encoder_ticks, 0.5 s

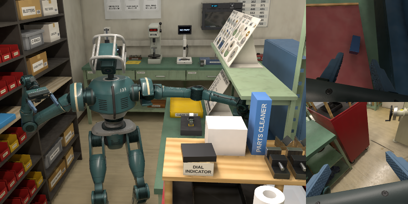R joints 5 61 66 131 -68 103 3, 290 -357 345, 71 48 -52, 57 -82 1, 110. L joints 60 82 -59 42 54 -99 -72, 218 803 94, -49 28 -82, 49 87 0, 54. Torso joints 345. Base. Camera 1779 -80 887, -92 18 -35, 20 98 -2
2109,2739,2796,3538,1277,3214,2085,110,2732,2981,1373,2527,2661,919,1226,54,345,0,0,2048

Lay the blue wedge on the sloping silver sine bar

2108,2740,2795,3538,1276,3214,2085,110,2663,3020,1353,2550,2735,971,1241,38,345,0,0,2048
